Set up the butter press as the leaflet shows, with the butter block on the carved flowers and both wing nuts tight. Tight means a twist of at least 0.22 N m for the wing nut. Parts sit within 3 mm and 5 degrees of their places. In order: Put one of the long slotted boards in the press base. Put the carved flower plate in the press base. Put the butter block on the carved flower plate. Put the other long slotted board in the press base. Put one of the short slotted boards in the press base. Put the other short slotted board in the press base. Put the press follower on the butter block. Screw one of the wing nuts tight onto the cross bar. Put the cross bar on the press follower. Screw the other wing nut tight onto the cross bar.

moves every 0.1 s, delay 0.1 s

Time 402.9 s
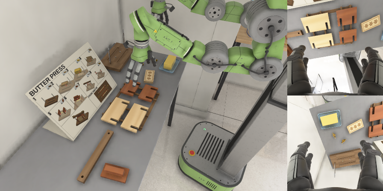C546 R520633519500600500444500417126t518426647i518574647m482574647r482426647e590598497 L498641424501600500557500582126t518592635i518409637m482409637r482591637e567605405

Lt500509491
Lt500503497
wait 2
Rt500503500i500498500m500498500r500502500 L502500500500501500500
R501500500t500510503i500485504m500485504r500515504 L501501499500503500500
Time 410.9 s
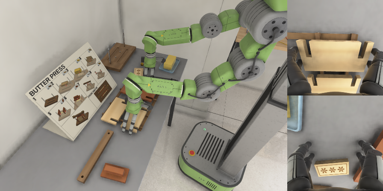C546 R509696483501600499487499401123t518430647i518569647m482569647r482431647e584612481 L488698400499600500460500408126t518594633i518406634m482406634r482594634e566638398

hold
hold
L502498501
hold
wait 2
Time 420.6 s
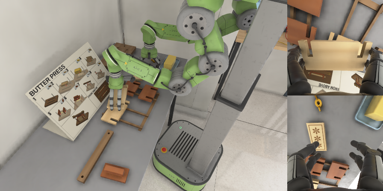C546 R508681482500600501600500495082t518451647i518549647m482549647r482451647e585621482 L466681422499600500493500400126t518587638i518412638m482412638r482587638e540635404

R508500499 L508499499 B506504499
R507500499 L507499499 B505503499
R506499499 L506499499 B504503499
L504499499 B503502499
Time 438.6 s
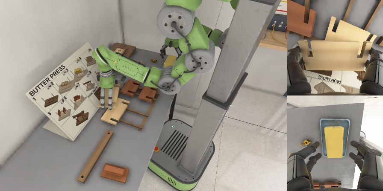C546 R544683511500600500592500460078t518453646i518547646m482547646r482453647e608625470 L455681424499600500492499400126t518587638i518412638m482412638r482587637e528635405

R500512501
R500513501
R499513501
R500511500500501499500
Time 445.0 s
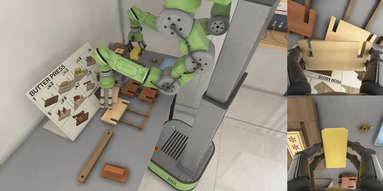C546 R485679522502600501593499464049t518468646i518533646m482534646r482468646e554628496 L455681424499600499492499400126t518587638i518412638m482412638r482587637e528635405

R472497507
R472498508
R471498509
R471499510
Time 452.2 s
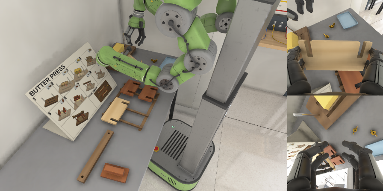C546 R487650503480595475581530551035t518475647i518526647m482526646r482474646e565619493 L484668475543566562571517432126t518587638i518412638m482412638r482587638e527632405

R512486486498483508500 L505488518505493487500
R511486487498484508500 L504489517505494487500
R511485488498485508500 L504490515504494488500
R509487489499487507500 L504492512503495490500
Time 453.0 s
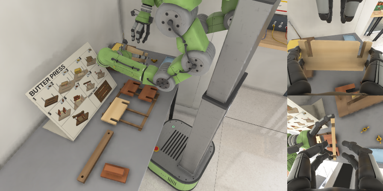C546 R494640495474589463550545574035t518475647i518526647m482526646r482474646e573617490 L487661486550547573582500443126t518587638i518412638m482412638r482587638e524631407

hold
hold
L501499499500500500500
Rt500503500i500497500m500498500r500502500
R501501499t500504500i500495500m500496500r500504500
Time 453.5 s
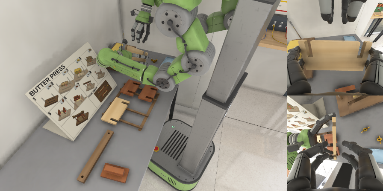C546 R493640495474589463550545574034t518475647i518525647m482526646r482475646e573617490 L487661486550546573583500444126t518587638i518412638m482412638r482587638e524631407

R500503498t500504500m500496500r500504500
R498505497t500503499i500496499m500496499r500504499
R497508496t500506498i500491497m500491498r500509498
R496512494t500501500i500498500m500499500r500501500e499511500
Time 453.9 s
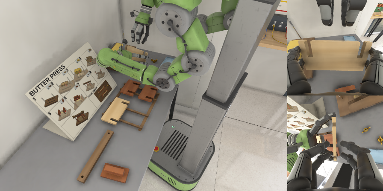C546 R492642494474589463550545574023t518481646i518519646m482520645r482480645e572618490 L487661486550546573583500444126t518587638i518412638m482412638r482587638e524631407

R496514493t500503499i500495499m500496499r500504499e498513499 Le500503500
R495515493t500497501i500505501m500503501r500497501
R495514494i500504501r500497501
R496513495
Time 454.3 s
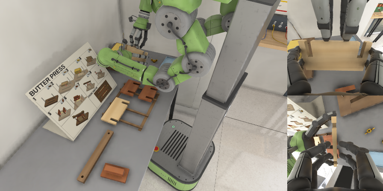C546 R490649491475589463550545574023t518480646i518519646m482519646r482481646e572623490 L487661486550546573583500444126t518587638i518412638m482412638r482587638e524632407

R497511495
R499507496
R500504497
hold
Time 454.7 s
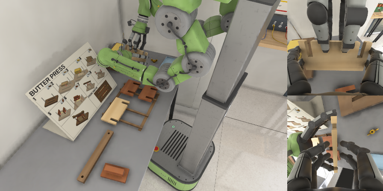C546 R489652489474589463550545574026t518479646i518521646m482520646r482479646e572625489 L487661486550546573583500444126t518587638i518412638m482412638r482587638e524632407

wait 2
Rt500504500i500496500m500496500r500504500
hold
Rt500504500i500495500r500504500
Rt500504500i500495500m500496500r500504500
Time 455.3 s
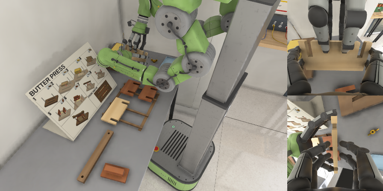C546 R489653489474589463550545574019t518483646i518518646m482517646r482482646e572625489 L487661486550546573583500444126t518587638i518412638m482412638r482587638e524632407

Rt500504500i500495500m500496500r500504500
Rt500504500i500495500r500504500
Rt500504500i500495500m500496500r500504500
Rt500499500i500499500m500496500r500504500
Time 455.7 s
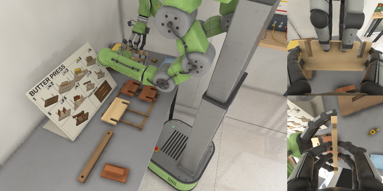C546 R489652489474589463550545574010t518487647i518513647m482513646r482487647e572625489 L487661486550546573583500444126t518587638i518412638m482412638r482587638e524632407

Rt500499500i500500499m500499500r500500501
Rt500512495i500482492m500484493r500517493 Li500527510r500479508
Rt500525488i500466480m500468481r500533480
Rt500532481i500457469m500458470r500543468
hold
Rr500541470
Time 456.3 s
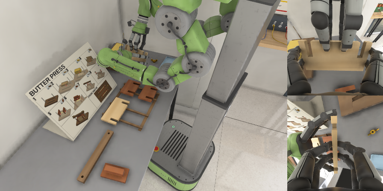C546 R489653489474589463550545574005t518490646i518511646m482511645r482489646e572625489 L487661486550546573583500444126t518587638i518412638m482412638r482587637e524632407

Rt500529481m500460471
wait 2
Lt500490505i500513506m500512506r500490505
Lt500501500i500500501m500500501r500500501
Lt500501499i500499499m500499499r500501499
Lt500501499i500499499m500499499r500501499
Lt500501498i500499498m500499498r500502498
Lt500502498i500497498m500497498r500503498
Lt500509492i500490494m500491494r500510494
Lt500511491i500489493m500489493r500511494
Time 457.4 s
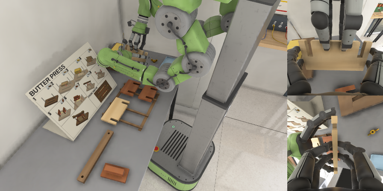C546 R489653489474589463550545574005t518490645i518511646m482511645r482489646e572625489 L487661486550546573583500444126t518592634i518406634m482407634r482594634e524632407

Lt500509493
Li500495497m500494496
Lr500501499
hold
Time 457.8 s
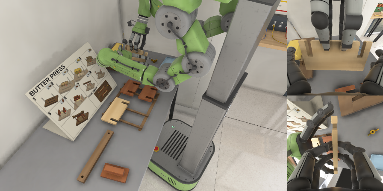C546 R489653489474589463550545574005t518490645i518511646m482511645r482489646e572625489 L487661486550546573583500444126t518601627i518397628m482399629r482602629e524632407

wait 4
L501500499
hold
hold
hold
R502498501e501494500 L500499498e499493500
R502496503500501499500 L498497495e499493500
R501495505500504498500 L496495491
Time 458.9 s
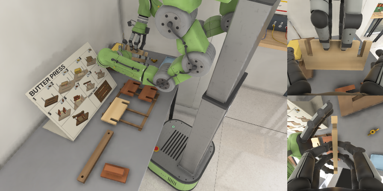C546 R489652490475589463550545574005t518490645i518511646m482511645r482489646e572623489 L487661485550546573583500444126t518601627i518397628m482398629r482602629e524630407

R500495508500506497500 L494495488500501501500
R498495511501509495500 L492495485499502503500
R497497513501512493500 L492497482499502506500
R496500514502514492500i500457468r500540471 L494501481498504508500
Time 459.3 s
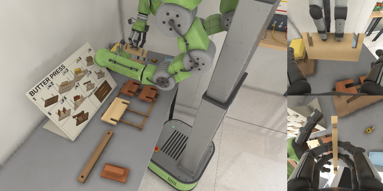C546 R488651494476591466561541568005t518490645i518511646m482511645r482489646e569622491 L483659480550548572582502442126t518601627i518397629m482398629r482602629e524629407

R495501514502515492500 L496506480497505510500
R494503514502516492500 L497509480497507513500
R494503515502516492500 L499511480497508515500
R494502515503516492500 L500512480496508515500
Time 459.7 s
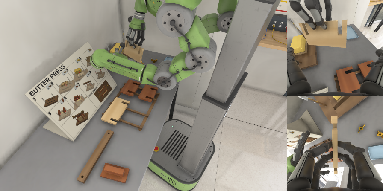C546 R486652500481594473579531553005t518490645i518511646m482510645r482489646e564620493 L481663471546558567575514436126t518601627i518397629m482398629r482602629e525629406

R495502515503517492500 L499512479496508514500
R495502515503517493500 L498511478496509514500
R495502515503516494500 L497510478495509514500
R495501515503517494500 L497510477495510514500
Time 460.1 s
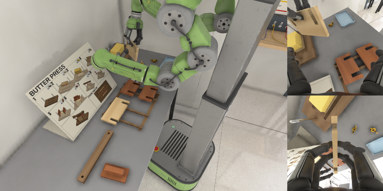C546 R483653507486597480593520532005t518490645i518511646m482510645r482489646e559618494 L479668462540571558563525426126t518601627i518397629m482398629r482602629e528630405

R495501515504517494500 L497510477495510513500
R495501515504517494500 L497509476495510513500
R495501515504517494500 L496508476494511512500
R495500515504517495500 L496507476494511512500
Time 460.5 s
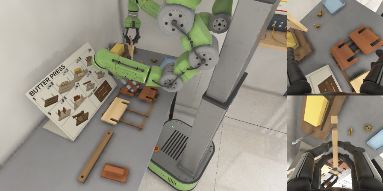C546 R481654514492599488599509509005t518490645i518511646m482510645r482489646e553617496 L477673451533581548546531416126t518601627i518397629m482398629r482602629e531631405

R495500515505517496500 L496507476494511512500
R495498515505517496500 L496507476494511511500
R494498515505516496500 L496506476493512511500
R491498515504515497500 L495505475493512511500
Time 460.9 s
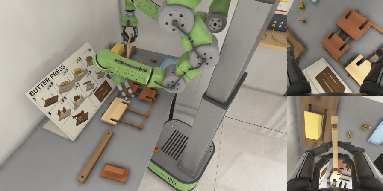C546 R478654520497600496599502484005t518490645i518511646m482510645r482489646e548615498 L474676441525590536526530408126t518601627i518397629m482398629r482602629e533632404

R488500514504513497500 L495504474493512510500
R483500513503509498500 L495502474493512510500
R479499512502506499500 L495501474493513509500e505501500
R474499512501504500500 L494503475492513509500e504499500
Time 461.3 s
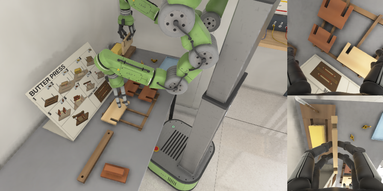C546 R472655527501600500595499468005t518490645i518511646m482510645r482489646e540612502 L471678429516596523504523403126t518601627i518397629m482398629r482602629e535634404

R501499500500500500500 L501499500500500500500e499500500
L504497510
hold
hold
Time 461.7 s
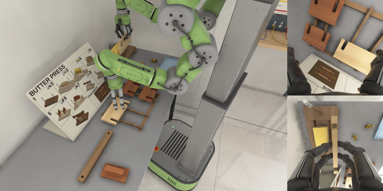C546 R470655527502600500594499467005t518490645i518511646m482510645r482489646e539612502 L470678428515596522501522402126t518601627i518397629m482398629r482602629e536634404

hold
hold
R500499500 L500501500
R499499500 L500501499499501501500
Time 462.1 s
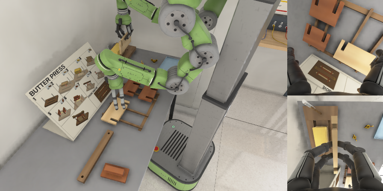C546 R470655527502600500594499467005t518490645i518511646m482510645r482489646e539612502 L470678428515596522501522402126t518601627i518397629m482398629r482602629e535634404

R496499501 L499502498498503502500
R493499503 L497504497497504503500e499501499
R489499504 L495506496496505504500e499500499
R486500505 L494508496495506505500e500501499
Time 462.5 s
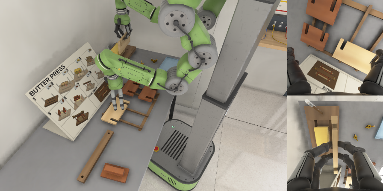C546 R468655528502600500594499467005t518490645i518511646m482510645r482489646e536611503 L469679427513597518496519402126t518601627i518397629m482398629r482602629e535635404

R484500506 L493509495494507506500
R484498506 L493509495494507506500
R484498506501501501500r500540472 L494509494495507506500
R484498506 L494509494495507505500
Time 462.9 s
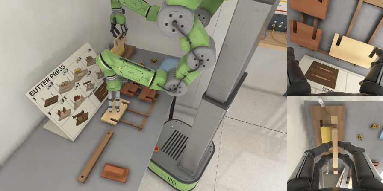C546 R460655531502600500594498467005t518490645i518511646m482510645r482489646e529608505 L465683425507599509485510402126t518601627i518397629m482398629r482602629e535638404

R483499507 L495508493495507505500
R483499507 L495508491495507504500
R483500507 L497508488497507503500
R484500506 L498508486498508503500
